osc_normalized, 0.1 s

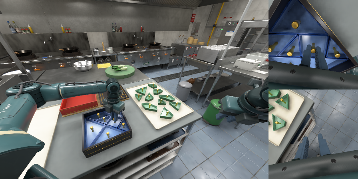R 477 -212 1018, 42 0 -91, 0 -100 0, 25. L 408 268 883, -13 2 -99, -18 -98 0, 12. Base. Head 21 33. Camera 112 32 1318, 78 30 -55, 36 -93 0

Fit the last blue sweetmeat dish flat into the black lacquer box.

[0.000, 0.000, 0.000, 0.000, 0.000, 0.000, 0.54, 0.000, 0.000, 0.000, 0.000, 0.000, 0.000, 0.52, 0.000, 0.000, 0.000, 0.000, 0.000]
